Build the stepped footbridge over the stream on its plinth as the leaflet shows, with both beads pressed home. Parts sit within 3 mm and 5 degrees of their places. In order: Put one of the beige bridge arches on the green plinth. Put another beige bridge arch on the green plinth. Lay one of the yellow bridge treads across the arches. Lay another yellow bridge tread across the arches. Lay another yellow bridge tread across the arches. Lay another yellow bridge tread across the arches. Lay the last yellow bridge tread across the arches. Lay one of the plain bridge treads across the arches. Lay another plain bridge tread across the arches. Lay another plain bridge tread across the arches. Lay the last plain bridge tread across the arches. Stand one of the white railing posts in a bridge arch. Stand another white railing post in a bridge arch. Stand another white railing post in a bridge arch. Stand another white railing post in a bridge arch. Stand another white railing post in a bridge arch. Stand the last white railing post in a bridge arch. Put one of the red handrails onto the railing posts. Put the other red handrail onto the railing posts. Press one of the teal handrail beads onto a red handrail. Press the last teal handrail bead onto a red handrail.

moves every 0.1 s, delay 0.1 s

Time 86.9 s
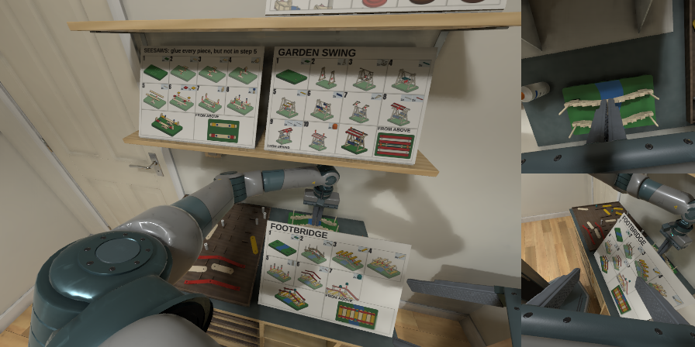C535 R566599282447571547567500574113e644596193 L560662383501600499403502524003e475596368 E542536

hold
hold
L499500500
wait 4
L500500499
hold
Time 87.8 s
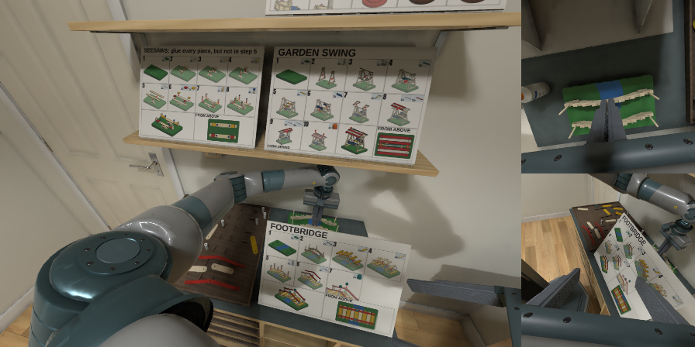C535 R566599282447571547567500574113e644596193 L560662383501600499403501524003e475597368 E542536

hold
hold
hold
L499500500
hold
hold
hold
L499501500
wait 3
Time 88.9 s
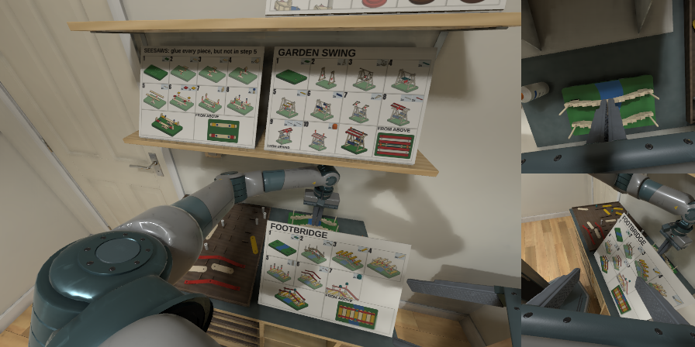C535 R566599283447571547567500574113e644596193 L560662383501600499403501524003e475596369 E542536

L499499499
L499497499
L500497500498501500500
L500497500496501501500
L501497501494501502500
L501498501494501503500
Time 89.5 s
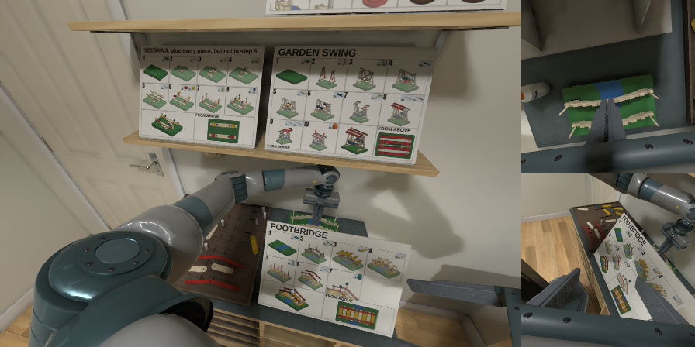C535 R566599282447571547567500574113e644596193 L560662383500600496403501525003e476596368 E542536

L501498502495500502500
L500499501
hold
hold
hold
hold
